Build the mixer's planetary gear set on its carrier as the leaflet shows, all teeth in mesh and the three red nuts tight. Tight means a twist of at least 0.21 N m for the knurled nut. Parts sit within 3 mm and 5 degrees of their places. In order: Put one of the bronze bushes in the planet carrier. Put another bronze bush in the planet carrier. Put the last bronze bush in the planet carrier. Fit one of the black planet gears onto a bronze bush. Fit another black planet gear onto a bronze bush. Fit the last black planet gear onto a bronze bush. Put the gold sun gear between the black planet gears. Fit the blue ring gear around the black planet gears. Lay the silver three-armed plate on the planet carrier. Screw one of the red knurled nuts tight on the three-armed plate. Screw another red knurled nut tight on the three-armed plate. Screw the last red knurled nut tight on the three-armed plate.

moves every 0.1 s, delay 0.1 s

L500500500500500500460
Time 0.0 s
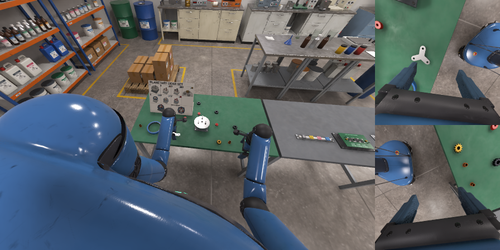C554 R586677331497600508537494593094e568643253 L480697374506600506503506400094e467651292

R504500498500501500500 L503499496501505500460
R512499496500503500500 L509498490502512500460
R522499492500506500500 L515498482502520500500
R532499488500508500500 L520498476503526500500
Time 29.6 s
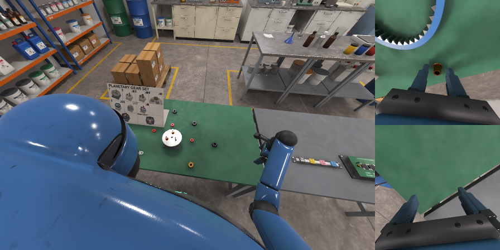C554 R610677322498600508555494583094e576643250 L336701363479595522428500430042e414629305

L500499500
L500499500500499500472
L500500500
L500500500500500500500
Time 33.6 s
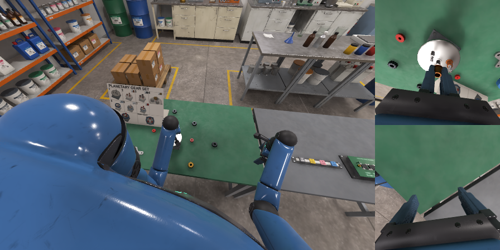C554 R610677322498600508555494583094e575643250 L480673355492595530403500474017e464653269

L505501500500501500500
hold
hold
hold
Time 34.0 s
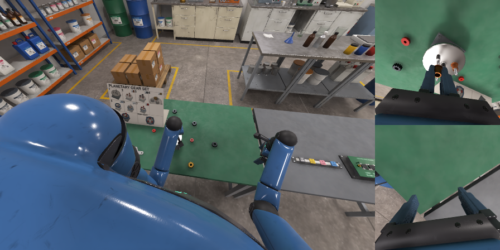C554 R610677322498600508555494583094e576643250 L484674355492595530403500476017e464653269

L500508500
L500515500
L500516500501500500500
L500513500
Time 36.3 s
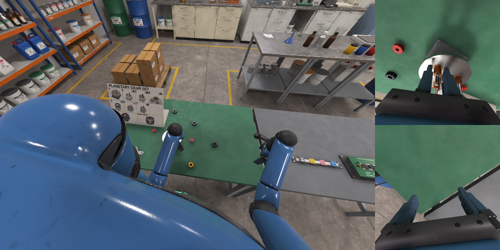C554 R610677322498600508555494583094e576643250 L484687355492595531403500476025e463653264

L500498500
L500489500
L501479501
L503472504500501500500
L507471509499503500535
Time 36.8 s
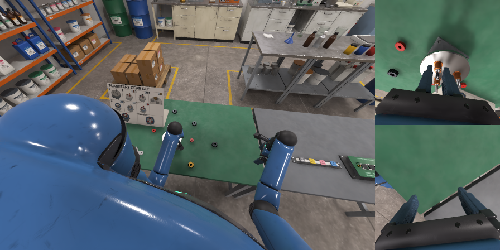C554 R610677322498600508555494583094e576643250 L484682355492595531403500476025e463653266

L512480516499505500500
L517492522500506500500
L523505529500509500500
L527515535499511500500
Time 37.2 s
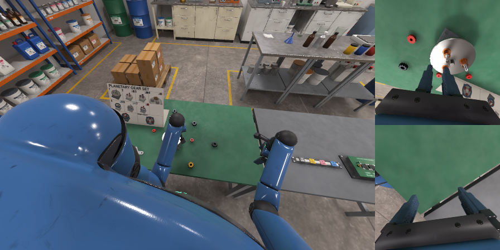C554 R610677322498600508555494583094e576643250 L489674361494595531402500482026e467653276

L529521537500511500500
L529523537500511499500
L529523537500512499500
L530523538501512499500
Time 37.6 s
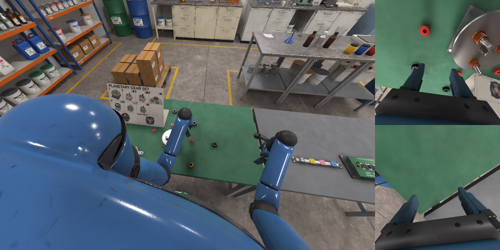C554 R610677322498600508555494583094e576643250 L501682377499595530400500499060e473651289

L529523537501511500500
L527521535501511500500
L522516527501509499500
L515511518501506499500
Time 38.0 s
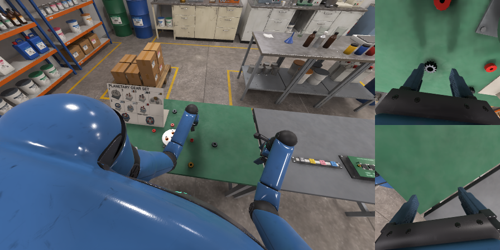C554 R610677322498600508555494583094e576643250 L514692393504595530401500516060e479646303

L507505509
hold
hold
hold
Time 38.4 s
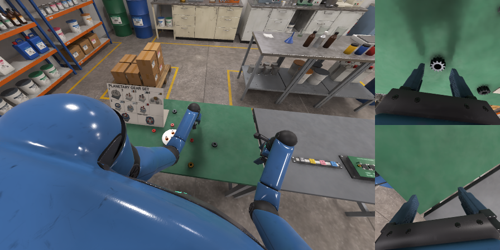C554 R610677322498600508555494583094e576643250 L518695398507595530402500521060e481643308

L500507502
L501514504
L501516503
L500513501
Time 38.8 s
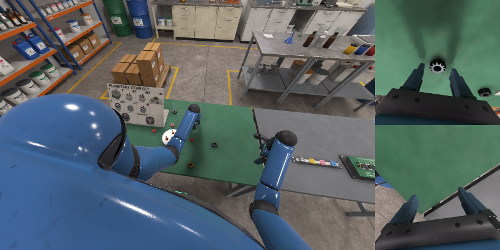C554 R610677322498600508555494583094e576643250 L518698399507595530402500521060e482643308

L499508500
hold
L500500499500501500500
L500499499500501500474
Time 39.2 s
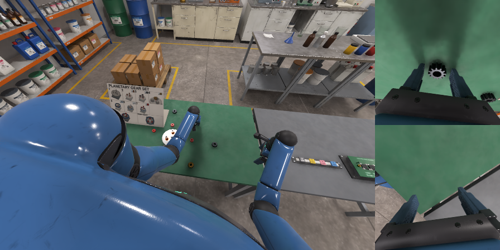C554 R610677322498600508555494583094e576643250 L518702400507595530402500521060e482643309

hold
hold
L500500500
hold
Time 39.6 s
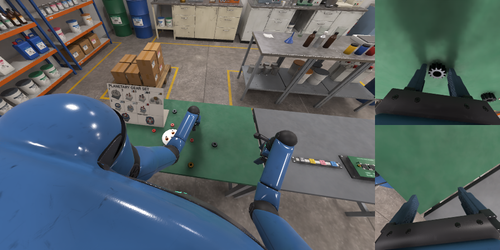C554 R610677322498600508555494583094e576643250 L518702400507595530402500522043e481643308

hold
L500498500
L500490500
L499481499
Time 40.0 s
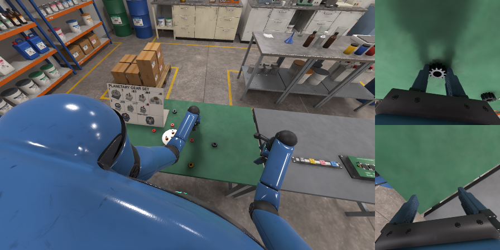C554 R610677322498600508555494583094e576643250 L518701399507595530402500522039e482643308

L494475495
L487472490500499500500
L478472484500498500500
L471474478500498500500
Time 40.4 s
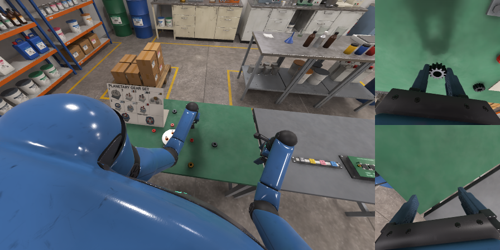C554 R610677322498600508555494583094e575643250 L514690396507595531402500521039e480644306

L467475475500498500500
L465474474500498501500
L465475473500498501500
L464478473500498500500
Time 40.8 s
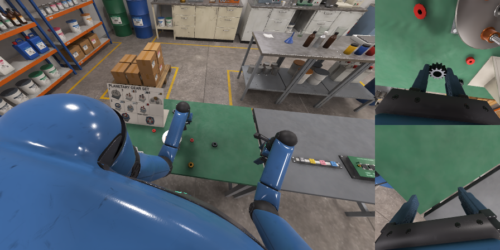C554 R610677322498600508555494583094e576643250 L500679386506595531402500518039e474649296

L462485472499497500500
L463491471
L469497476500498501500
L476501482
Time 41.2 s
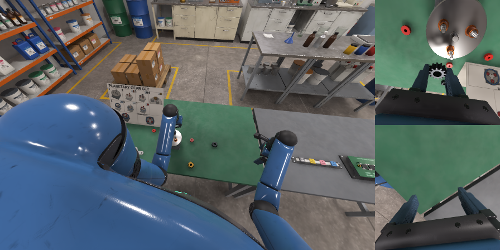C554 R610677322498600508555494583094e576643250 L484673373505595531401501515039e468652286

L485503489
L492502494
hold
L499500499
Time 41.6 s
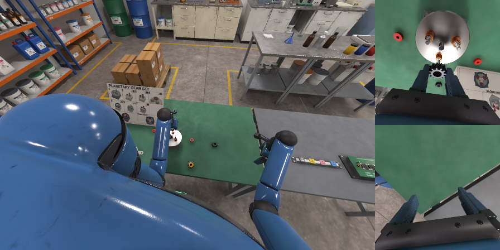C554 R610677322498600508555494583094e576643250 L478674369504595531401500514039e466653280

hold
hold
L500506499502499499500
L500512499503499499500
L499515499504499499500
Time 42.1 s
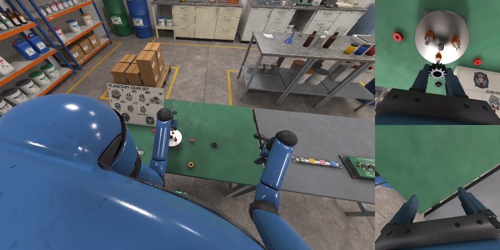C554 R610677322498600508555494583094e576643250 L478675369505595532401500514039e466653278

L499514499505500499500
L500510499
L500505499
L500502502
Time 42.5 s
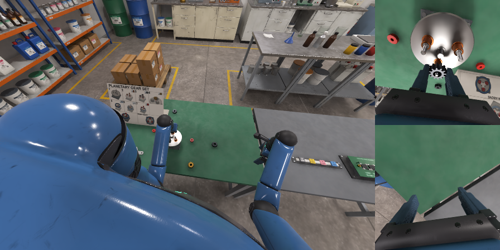C554 R610677322498600508555494583094e576643250 L478681369506593537401501513039e465653272

L501501504
L500503502496500501500
L500503501493500501500
L500501500495500501500
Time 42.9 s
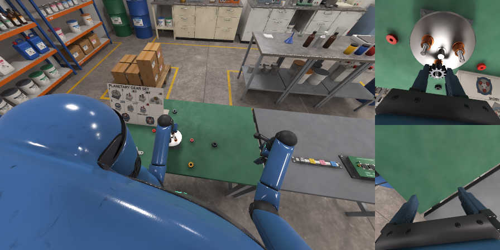C554 R610677322498600508555494583094e576643250 L478682370505593535401500514039e465653274

hold
hold
L500503500
L500507500
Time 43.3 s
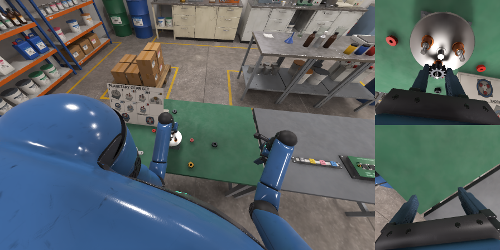C554 R610677322498600508555494583094e576643250 L478683369504595531401500513039e466653276

L500509499
L500508499500500500514
L500504500500500500505
L500501500
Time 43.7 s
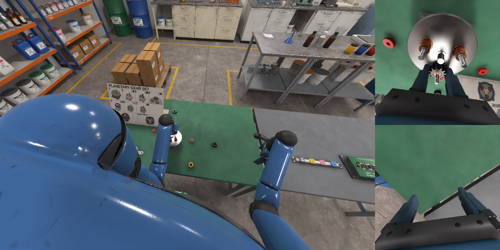C554 R610677322498600508555494583094e576643250 L478686369504595531401500513039e465653275

hold
hold
hold
L500498500
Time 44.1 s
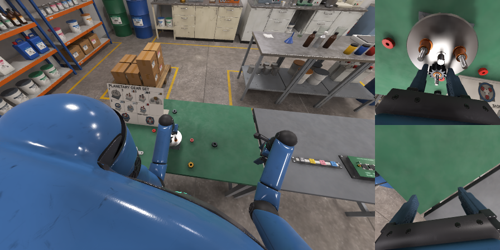C554 R610677322498600508555494583094e576643250 L478687369504595531401500513044e465653275

L500489499
L501479499500501500516
L507476496500504501500
L516478492500507502500
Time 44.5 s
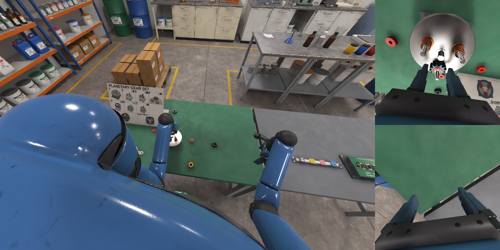C554 R610677322498600508555494583094e576643250 L478682369504595531401500514044e466653276

L528486487500511502500
L538495484500514502500
L545505485499512501500
L549512488499508500500
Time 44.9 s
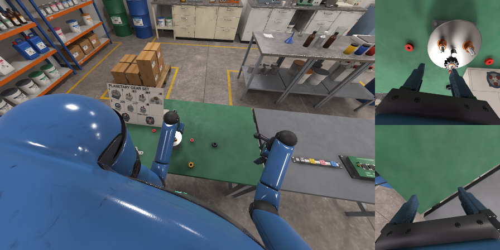C554 R610677322498600508555494583094e576643250 L490676364506595530404497529060e466653276

L551515490499506499500
L551517491499506499500
L551517491499506499500
L552517490499505499500
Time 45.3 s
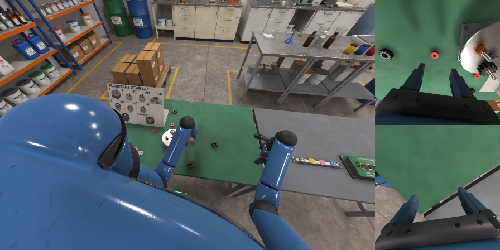C554 R610677322498600508555494583094e576643250 L512682359509596528408497539060e469653277

L552517490499505498500
L551516491500506498500
L550516491500506498500
L548515491499505499500
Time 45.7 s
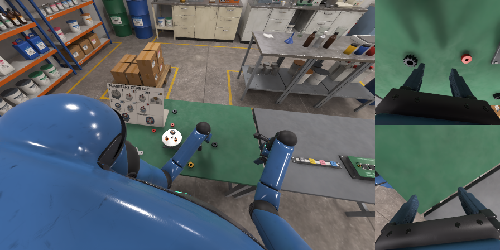C554 R610677322498600508555494583094e576643250 L534689355512596527412498547060e475652282

L539512493499504499500
L527508495
L513504498500501499500
L504501499500501499500
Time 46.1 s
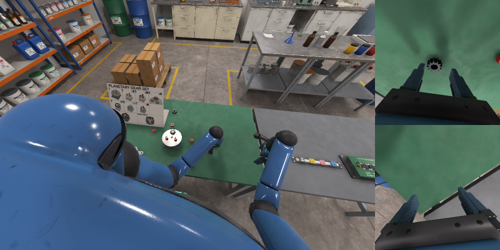C554 R610677322498600508555494583094e575643250 L551695352514596525415499552060e482650285

hold
L499500500
hold
hold
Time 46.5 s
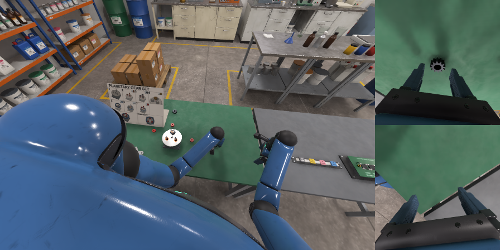C554 R610677322498600508555494583094e576643250 L552695352515596525415500553060e483650286

L501507502
L502513503
L501515503
L501513502
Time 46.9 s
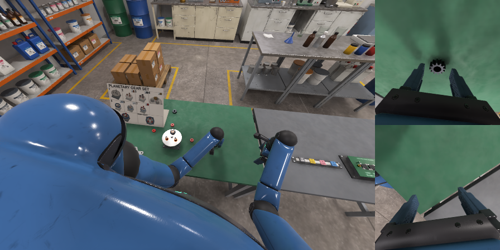C554 R610677322498600508555494583094e576643250 L552698352515596525415500553060e483650286

L500508501
L500502500
hold
L500499499500500500474
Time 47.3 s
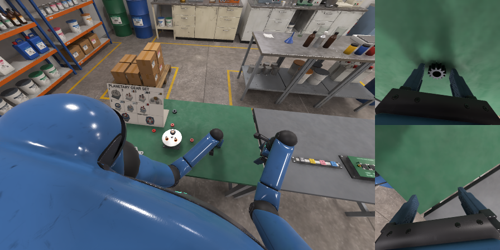C554 R610677322498600508555494583094e576643250 L552702353515596525415500553060e483650286

hold
hold
L500500500
hold
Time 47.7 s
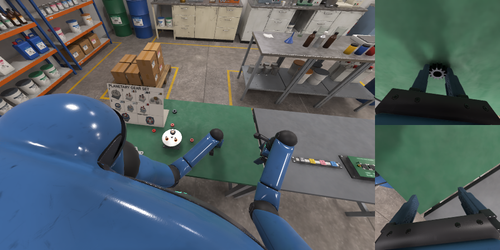C554 R610677322498600508555494583094e576643250 L552702353515596525415500553039e483650286

hold
L500498500
L499490500
L498481500
L492476500
L484475501500501500500
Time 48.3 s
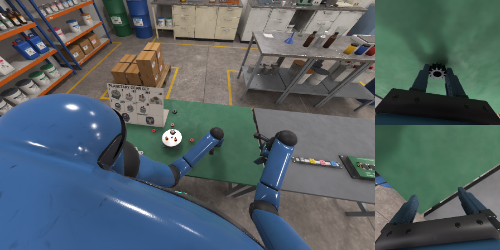C554 R610677322498600508555494583094e575643250 L552698353515596525415500553039e483650286

L472477501
L462479502500501500500
L456479503500502500500
L454479503
